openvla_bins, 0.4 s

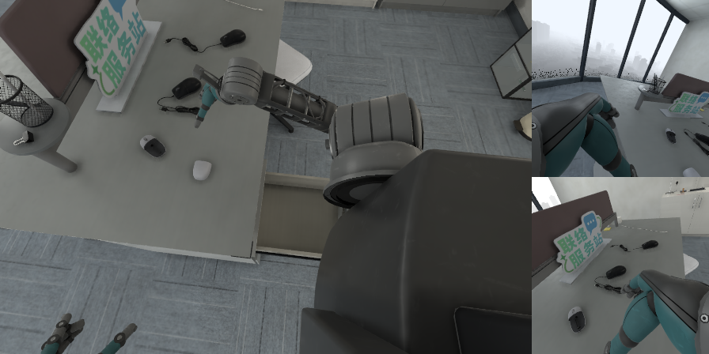R -182 -189 634, -62 47 62, -3 -81 59, 96, tips 15 -12 123, 21 106 124, 4 106 125, -13 107 122. L -301 267 405, 7 -47 88, 99 13 -2, 92, tips 15 12 123, 19 -106 124, 4 -85 123, -13 -92 122. Base. Head -83 67. Camera 1512, 0 -40 -92

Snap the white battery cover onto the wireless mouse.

128 128 128 128 128 128 255 128 128 128 128 128 128 128 128 128 128 128 128 128 128 128 128 128 128 190 128 128 128 127 128 128 129 143 103 130 148 89 128 128 128 128 128
